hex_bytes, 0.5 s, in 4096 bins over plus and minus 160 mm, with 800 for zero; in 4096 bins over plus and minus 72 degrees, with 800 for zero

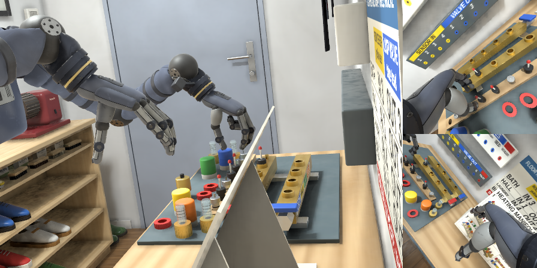R -137 184 794, 0 100 0, 100 0 8, 96, tips 15 -12 123, 21 106 124, 4 106 125, -13 107 122, -28 104 102. L 38 293 1197, 0 100 0, -96 0 30, 32, tips 15 -23 125, 24 -70 126, 7 -70 126, -10 -41 65, -21 -39 59. Base. Camera 399, -3 21 98, 99 14 0

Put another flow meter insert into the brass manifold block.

8008008008008008000008008008008008008008008008008008008008008008007F480B83B800800800AA480080080080080080080080080080180A80C800800800800800800
